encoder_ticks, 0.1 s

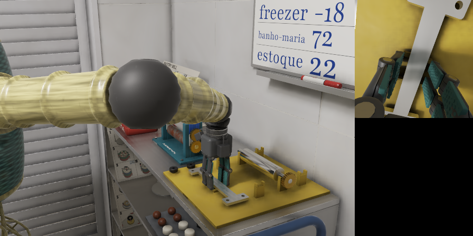R joints 112 63 54 110 95 72 -42, 681 -388 36, 0 0 -100, 100 -10 0, 44. Torso joints 695. Base. Camera 88 -1170 546, 48 82 -30, 86 -51 -2
3327,2764,2664,3295,3123,2870,1575,44,695,0,0,2048

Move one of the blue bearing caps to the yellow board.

3335,2764,2666,3296,3129,2878,1574,44,695,0,0,2048
